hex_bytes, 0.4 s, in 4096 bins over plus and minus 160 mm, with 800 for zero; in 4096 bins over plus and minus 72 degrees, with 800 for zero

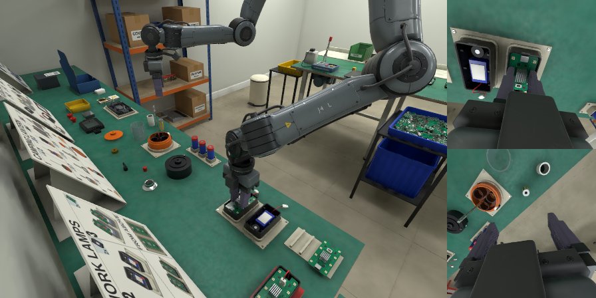R -270 365 964, 0 100 0, -18 0 98, 94. L 47 527 489, 0 100 0, -70 0 72, 27. Base. Camera 575, 0 57 82, 100 0 0

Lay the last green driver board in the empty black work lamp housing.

8008008008008008000008037A770B800800800B53800800800
